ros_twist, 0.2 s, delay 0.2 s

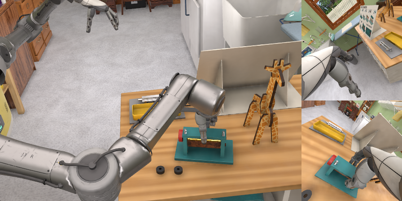R 762 -137 93, 0 0 -100, 37 93 0, 57, tips 13 15 134, 26 87 135, 7 87 135, -11 44 71. L 490 464 266, 0 0 -100, -100 0 0, 104, tips 9 10 133, 25 -112 135, 6 -113 135, -11 -113 131. Camera 510 -903 758, 10 83 -55, 98 -17 -8

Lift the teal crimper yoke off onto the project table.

right_twist: {linear: {x: 0.000, y: 0.000, z: 0.000}, angular: {x: 0.00, y: 0.00, z: 0.00}}
right_gripper: {position: 0.045}
right_thumb: {thumb_x: 0.002, thumb_y: 0.005, thumb_z: 0.000}
right_index: {index_x: 0.000, index_y: -0.010, index_z: 0.000}
right_middle: {middle_x: 0.000, middle_y: -0.007, middle_z: 0.000}
right_ring: {ring_x: 0.000, ring_y: 0.000, ring_z: 0.000}
left_twist: {linear: {x: 0.000, y: 0.000, z: 0.000}, angular: {x: 0.00, y: 0.00, z: 0.00}}
left_gripper: {position: 0.104}
left_thumb: {thumb_x: 0.000, thumb_y: 0.000, thumb_z: 0.000}
left_index: {index_x: 0.000, index_y: 0.000, index_z: 0.000}
left_middle: {middle_x: 0.000, middle_y: 0.000, middle_z: 0.000}
left_ring: {ring_x: 0.000, ring_y: 0.000, ring_z: 0.000}
